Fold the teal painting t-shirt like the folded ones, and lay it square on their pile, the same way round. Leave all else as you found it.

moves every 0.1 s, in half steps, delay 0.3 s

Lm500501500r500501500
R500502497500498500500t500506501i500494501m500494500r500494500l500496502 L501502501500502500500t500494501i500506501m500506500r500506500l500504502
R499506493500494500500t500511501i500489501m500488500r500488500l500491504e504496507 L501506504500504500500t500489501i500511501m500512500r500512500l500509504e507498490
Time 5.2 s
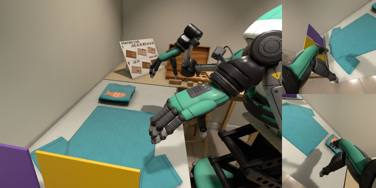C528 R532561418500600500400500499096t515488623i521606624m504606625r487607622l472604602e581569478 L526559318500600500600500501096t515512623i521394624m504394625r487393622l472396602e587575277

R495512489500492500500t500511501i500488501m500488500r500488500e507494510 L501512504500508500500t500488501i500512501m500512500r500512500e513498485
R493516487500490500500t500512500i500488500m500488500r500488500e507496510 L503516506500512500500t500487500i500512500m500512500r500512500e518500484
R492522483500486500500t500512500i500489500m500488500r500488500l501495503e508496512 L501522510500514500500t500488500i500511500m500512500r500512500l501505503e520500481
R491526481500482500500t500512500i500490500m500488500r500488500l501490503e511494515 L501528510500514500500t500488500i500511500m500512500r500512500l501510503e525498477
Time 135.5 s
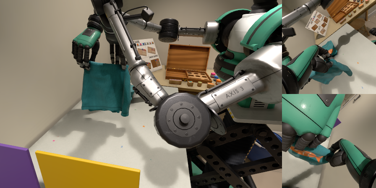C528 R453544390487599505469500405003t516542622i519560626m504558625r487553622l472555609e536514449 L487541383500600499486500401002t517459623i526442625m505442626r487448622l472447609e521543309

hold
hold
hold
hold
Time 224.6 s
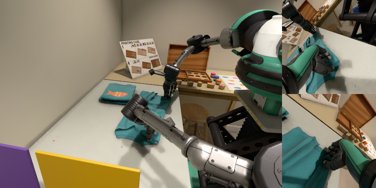C528 R544604448500600500524500597031t515524624i521570625m504570625r487570622l472572609e588533486 L517605363503600505450506414025t515473625i521433626m504433626r487433622l472431609e550543276

Rt502519494i500490497m500495498r500494500l500494500 Lt502480492
Rt503529489i500485495m500492497l500495500 Lt501493498i500504499m500503500
Rt502522491i500488496 Lt500498499i500503499m500500501l500501500
Rt501512495i499492498r500498500l500498500 Lt500501501i500502500r500501500l500502500
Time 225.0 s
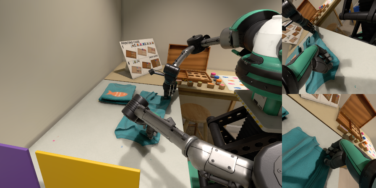C528 R544604448500600500524500597017t515531624i521563625m504564625r487563622l472565609e588533486 L517605363502600504451505413000t516457621i521443624m504441624r487441622l472440610e550544276

Rt500506498i499494499m500497500r500497500l500498500 Lt500502501r500502500
Rt501509497i499492498m500496500r500497500l500498500 Lt500499500i500503499
R501500501t502520490i500486494m501492497r500497500l500497500 L501498499501502501500t502486495i499509497m500504499l500501500
R500502503t503524487i500484493m501491496r500497500l500497500 L503498497t503475487i499515494m500507497
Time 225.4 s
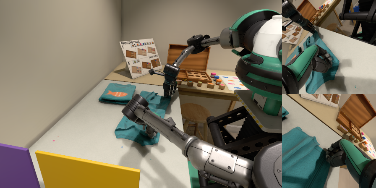C528 R544604448500600500524500597000t516544621i521558624m504559624r487558622l473560609e588533486 L517605363502600504450505413000t516457622i521443625m505443624r487445622l472443610e550544276

Rt503524487i499483493m501491496 Lt504473485i499517493m500508497r500501500l500501500
R500500500500502500500 Lt504474485i499518492r500502500l500502500
Rt502524487m500490496r500499500l500499500 Lm500507497
Rt503525487i500482493 L500498500t505475486i500519492
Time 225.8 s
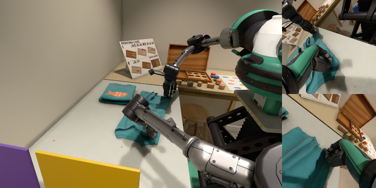C528 R544604448500600500524500597000t517544621i522557624m504558624r487554622l473556609e588533486 L517605363502600505450505414000t515455622i520443625m504445624r487446622l472444609e550543276

Rr500499500l500499500
Rt503526486i499481492m501490496r500498500l500499500 Lm501507497
Rm501489496l500498500 Lt505475486r500501500l500501500
Li502520491
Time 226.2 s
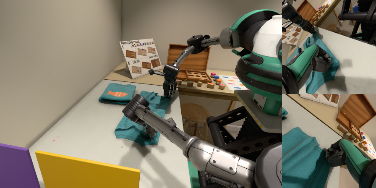C528 R544604448500600500525500597000t517544621i523557625m504557624r487553622l473555609e588534486 L517605363502600505450505414000t514454621i518442625m504446624r487448622l472446609e550543276

Rt501527485r500499500
Rt501528485 Lm501508496
R500498500 Li492515493r500501500l500501500
R500496500m500488495 L499496499i491513494
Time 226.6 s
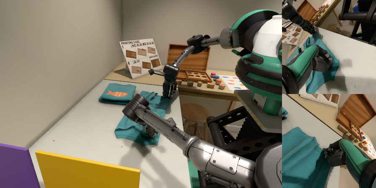C528 R544604448500600500525500597000t519543622i527555625m504558626r487551622l473553609e588534486 L517605363502600505450505414000t517452620i526444625m504446624r487449622l472447609e550543276

R499492501r500499500l500499500 L499494499501498499500m500509496
R498488504t503519489i494486494 L497490497i494516493e497490497
R497486506501498501500m501491496r500499500l500498500 L496488498499496499500t505480488
R497486506r500499500 L496484498
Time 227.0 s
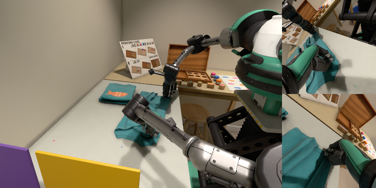C528 R544604448500600500525500597000t516552619i526551623m504554625r487551622l473553609e588533486 L517604362502600505450505414000t515449619i524445625m505445625r487450622l472448610e550543276

R500488506t503519489m501490496r500499500 L497486500500498500500t506480489i498519492m501511495
R500490506i494486494 L497488500500498500500
R498492504i494486493r500499500l500499500 L497492500t506479488i498519491
Rt504520488i495484492 Lm501512494r500501500l500501500
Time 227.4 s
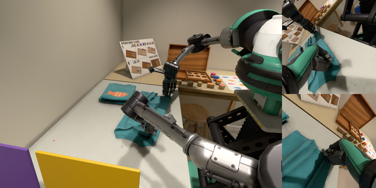C528 R543601449500600500524500597000t516553619i525551624m504554625r487549622l473551609e588532486 L516602362503600505452505412000t513448619i521445625m504444626r487450622l472448609e550542275

R500498500 L500498500
Ri495485493
Rt504520488
R500498500 L500498500500498500500i495517492
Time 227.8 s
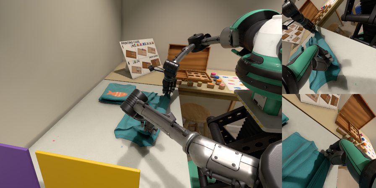C528 R543600450500600500524500597000t515553619i524551624m503553625r487548622l473550609e589531487 L516600362503600505453505412000t515448619i525446625m503444626r487451622l472449610e549541275

R499496501i496484492 L497498500
R494496503 L494498500500498500500
R491496505m502490495 L490496501500498500500
R489496505 L486496502500498500500
R484496507499502501500 L484498504500496500500
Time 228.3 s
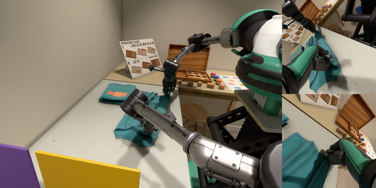C528 R543599450500600500524500597000t515553619i523551625m503554625r487548622l473550609e589531487 L515600362503600505453505412000t515448620i526447625m503444626r487451622l472449609e549541275

R484498507 L483498502
R484500507 L482498501501496501500
R483502508 L482500501
R486504508e492494497 L484504504500498500500
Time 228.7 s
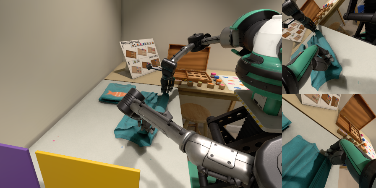C528 R540599451499600500525500597000t515553619i523552625m504554625r487548622l473550609e588531487 L512600363503600505455505411000t515448619i526448625m503444626r487451622l472449609e549541276

R487506507 L484508504
R489508505 L486510502500498500500
R490510504 L489508502
R493508501 L493508504
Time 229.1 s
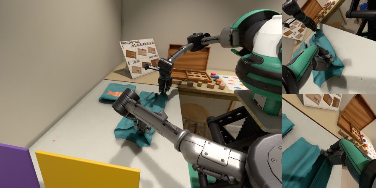C528 R536600453499600500525500597000t515553619i523552625m504554625r487548622l473550609e587530486 L509600363503600505457506410000t515448619i526448625m503444626r487451622l472449609e547542278

R496506501 L494506503499498501500
hold
L499500499500500500500
hold
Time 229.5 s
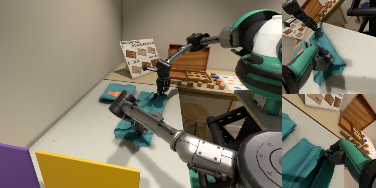C528 R534602454499600500525500597000t515553619i523552625m504554625r487548622l473550609e586531485 L506602364503600505458506410000t515448619i526448625m503444626r487451622l472449609e546543280

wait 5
R500500500
hold
hold
hold
hold
Rt504517490i497485493m501491496r500501500l499501500 Lt504482490i493514494m501510495r500499500l500499500
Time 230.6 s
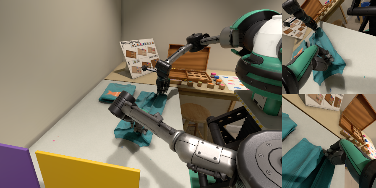C528 R534602454499600500525500597000t515553619i523552625m504554625r487548622l473550609e586531485 L506602364502600505458505409000t515448619i526448625m503444626r487451622l472449609e546543280

Rt502502498i498495497m500499498r499508501l498508501 Lt502497497i494506496m501503497r500493500l500494500
Rt500482504i499509500m500509500r500512500l499516501 Lt502517504i497492500m501493499r500488500l499485501
Rt500474505i499513500m501512500r500514500l500518500 Lt503525505i500487500m501490499r500484501l501487500
Rt500471506m501513501r501509499l501511499 Lt503528506i499486501m500490500r500489500l501492499
Rt500484502r500508500l501505499 Lt501515502i499492500m500494500r500493499l501494499
Rt500496500m500502500 Lt500504500i500498500m500499500
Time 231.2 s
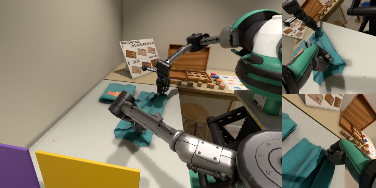C528 R534602454499600500525500597000t515551619i522555625m503556625r487555622l471558610e586531485 L506602364502600505458505409000t512450619i522445625m504441625r487444622l472442610e546543280

Rt500501500i500501500r500503500 Lt500499500
hold
hold
R500496500500498500500 L500496500
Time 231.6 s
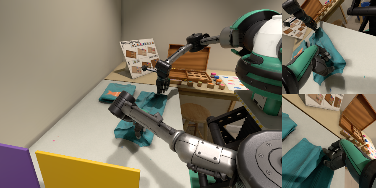C528 R534602454499600500525500597028t515525624i521567625m504568626r487567622l472570609e586531485 L506602364502600505458505409029t515475624i521432625m504432625r487432621l473431609e546543280

R499488501500496500500 L501488499
R497480503501494499500 L501480499
R497478503501494499500 L500478497500498500500
R500478503500494500500 L500478497
R500478503499492499500 L500478497
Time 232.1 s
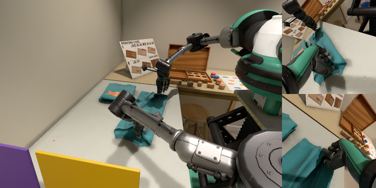C528 R534601454499600500524500597026t515526624i521567625m504567625r488568622l473570609e586530486 L506601364502600505458505409027t515474625i521432625m504433625r487432621l473430609e546543280

R500482503 L501482499
R501492501500498500500 L501490499
R500498500
hold
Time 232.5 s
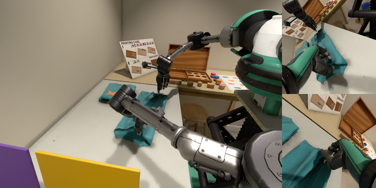C528 R533596455500600500518500598026t515526624i521567625m504567625r488568622l473570609e587528487 L506597363502600505459505409027t515474625i521432625m504433625r487432621l473430609e546541279

hold
R497492497500490500500t500495500i500505500m500505500r500505500l500505500 Lt500505499i500495500m500494500r500495500l500494500
R495484491500480500500t500492500i500508500m500508500r500508500l500508500 L503498500t500507499i500492500m500492500r500492500l500492500
R492480488500474500500 Lt500507500l500493500
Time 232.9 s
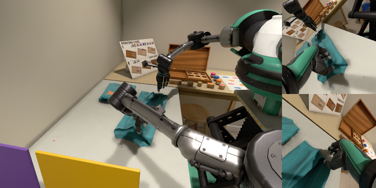C528 R533595455500600500518500598026t515526624i521567625m504567625r488568622l473570609e587528487 L506596363502600505459505409027t515474625i521432625m504433625r487432621l473430609e546541278

R492480486500472500500 L501498499i500497500
R491480487501472501500e500482503 L501498499
R489480485500472500500 L501496499
R489480485500470500500 L503496497
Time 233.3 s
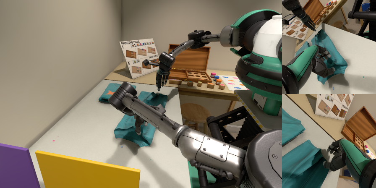C528 R532592453500600500502500600041t515519624i521575625m504575625r488575622l473577609e588527488 L506595363502600505459505409041t515481624i521425625m504425625r487424621l473423609e547541278

R488480484500468500500 L503496497
R486482483500466500500 L503496497500498500500
R485484481499466501500 L503496497
R488488481499466501500 L503496497
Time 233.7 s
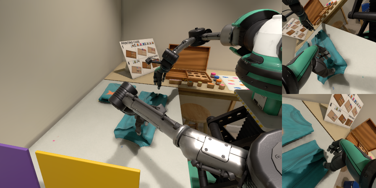C528 R530588450500600500480500598042t515518624i521575625m504575625r488576622l473578609e588523488 L507595363502600505459505409042t515482624i521425625m504425625r487424621l473422609e547540278

R485490481500466500500 L503496497
R484492480500464500500 L503496497
R482494478500464500500e503490503 L503496497
R482496478500464500500e501490501 L503496497
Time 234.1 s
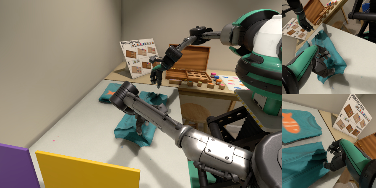C528 R526585446500600500455500590042t515518624i521575625m504575625r488576622l473578609e589521489 L507594362502600505460505409042t515482624i521425625m504425625r487424621l473422609e547540277

R480496475499464501500e501492501 L503496497500498500500
R478496474499462501500e501492501 L504496496
R478496474500462500500 L504496496
R477496472500462500500 L503496497
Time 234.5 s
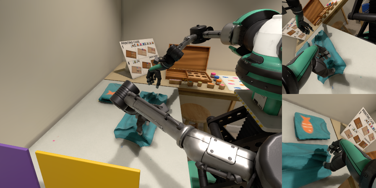C528 R522584441500600500433500574042t515518624i521575625m504575625r488576622l473578609e589519490 L508593361502600505460505409042t515482624i521425625m504425625r487424621l473422609e548539276

R477496470499460501500 L503496497500498500500
R476496468499460501500 L504496496
R474498469499462501500 L507496496
R474498469499462501500 L504496496503498500500
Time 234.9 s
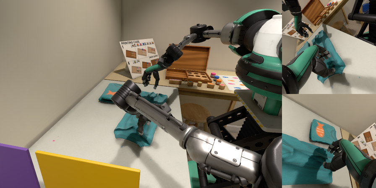C528 R517583435501600500414500551042t515518624i521575625m504575625r488576622l473578609e589518490 L508592361502600505461505408042t515482624i521425625m504425625r487424621l473422609e548539275

R474498469500462500500e489492494 L502496496
R473496468500462500500e485490492 L503496497500498500500
R473496468499462501500e486492491 L503496497e500492494
R474496467499462501500 L503496497
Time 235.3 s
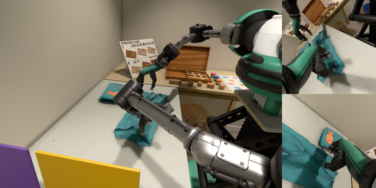C528 R511583428500600500403500524042t515518624i521575625m504575625r488576622l473578609e588518489 L509592360502600506462506408042t515482624i521425625m504425625r487424621l473422609e550538273

R474494467499462501500 L503496497500498500500
R474496467500464500500 L504500496
R474498464499466501500 L503498494
R476500465499466501500 L503498494501498499500
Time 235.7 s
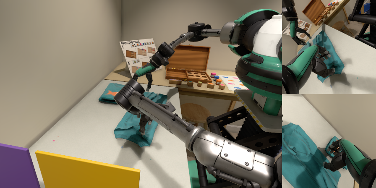C528 R505582421500600500400500495042t515518624i521575625m504575625r488576622l473578609e584516487 L510591359502600506463506407042t515482624i521425625m504425625r487424621l473422609e550537272

R479500465500466500500 L504498496
R477498464500466500500 L503498497500498500500
R479498463499468501500 L503500497
R480498464499470501500e475494477 L503500497500498500500
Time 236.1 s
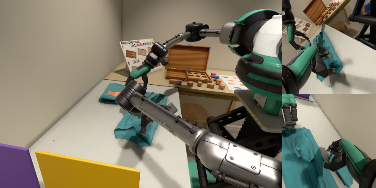C528 R500582413500600500405500469042t515518624i521575625m504575625r488576622l473578609e580516484 L511591358502600506465507407042t515482624i521425625m504425625r487424621l473422609e551537271

R481498465500470500500 L503500497
R480498467500470500500 L503498497
R481504465499472501500 L503500497501498499500
R480506464499474501500 L503500497
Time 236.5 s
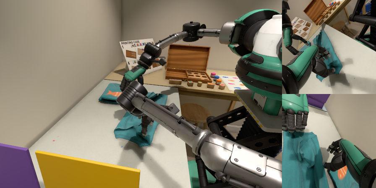C528 R495582405500600500415500447042t515518624i521575625m504575625r488576622l473578609e574516479 L511591358502600506466507406042t515482624i521425625m504425625r487424621l473422609e552536270

R481506463500474500500 L503498497501498501500
R484508466500474500500 L502498496501498501500
R486508467501476501500
R487512468501478501500 L501500499501498499500
